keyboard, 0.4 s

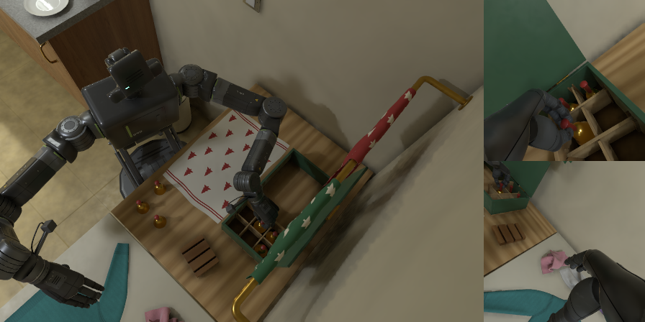R -382 990 69, 0 100 0, 90 0 -44, 96, tips 15 -12 123, 21 106 124, 4 106 125, -13 107 122, -28 104 102. L 159 1197 297, 4 100 -3, -74 5 67, 3, tips 15 -37 124, 23 -58 126, 6 -52 125, -10 -43 56, -22 -41 51. Base. Camera 2052, 6 91 41, 100 -7 0

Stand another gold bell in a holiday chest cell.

L> f10 x3
